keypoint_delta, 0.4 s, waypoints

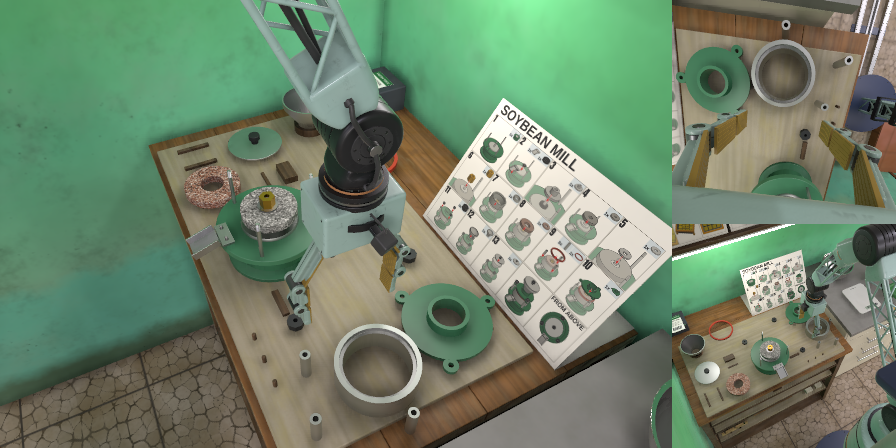R 19 696 513, -2 100 1, -90 -1 -43, 138. Base. Camera 835, 0 72 70, 100 0 0

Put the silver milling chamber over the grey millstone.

R549551426528498507482502488 B500500500
